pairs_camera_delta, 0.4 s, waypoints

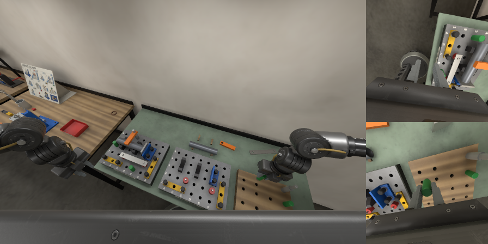R 389 265 596, 0 63 78, 93 28 -22, 23. L -449 224 570, 0 63 78, 42 -71 57, 32. Base. Head 0 51. Camera 811, 0 -63 -78

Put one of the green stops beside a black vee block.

R: position x=-138 y=-41 z=+32 rotation rx=+0.1 ry=+0.0 rz=+0.0 grip=-13 | L: position x=-1 y=+1 z=-1 rotation rx=+0.1 ry=+0.1 rz=-0.1 | base forward=+0 left=+0 turn_left=+0.0
